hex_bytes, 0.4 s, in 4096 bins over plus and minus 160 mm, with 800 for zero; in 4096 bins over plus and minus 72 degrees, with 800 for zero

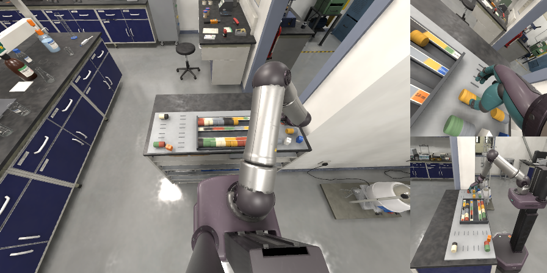R 423 708 504, 0 100 0, -3 0 100, 49, tips 15 15 124, 23 79 125, 6 79 125, -10 40 66, -21 39 59. Base. Camera 797, 0 86 51, 100 0 0

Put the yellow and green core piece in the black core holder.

7047B08518008008007CA800800800800800800800800800800800800800800800800800800
